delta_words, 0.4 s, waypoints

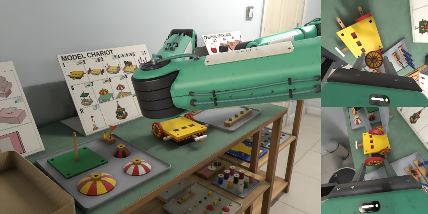R 200 315 1002, -57 71 -41, -58 0 81, 55. L 82 306 950, 8 96 27, -7 -27 96, 55. Base. Camera 436, 0 33 94, 100 0 0

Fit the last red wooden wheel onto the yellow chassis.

R left 14 down 43 near 36 tipaway 0 close 10 L left 35 up 7 near 47 ccw 9 tipright 15 close 10 B500500500
